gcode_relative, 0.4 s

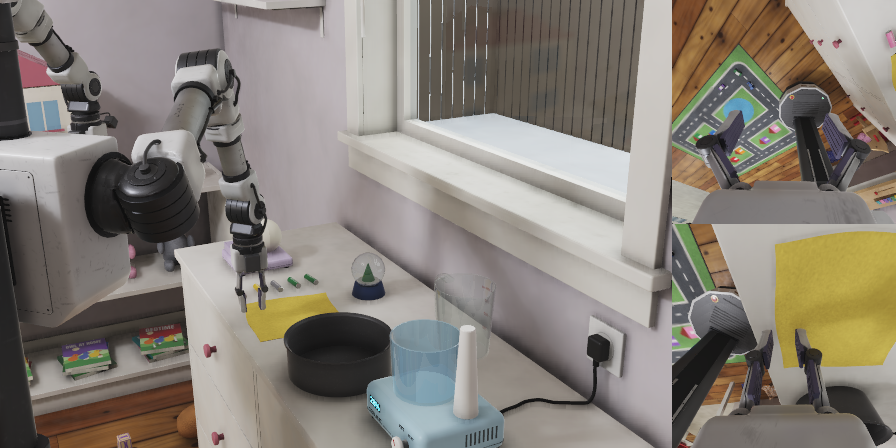R 537 -158 908, 0 -1 -100, 60 -80 0, 29. L 563 244 1145, 0 0 -100, 0 -100 0, 96. Camera -882 -925 1640, 88 35 -33, 36 -93 -3

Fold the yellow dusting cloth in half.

T1 G91 G1 X-3.3 Y5.4 Z-30.4
T2 G91 G1 X0.3 Y0.5 Z-0.3
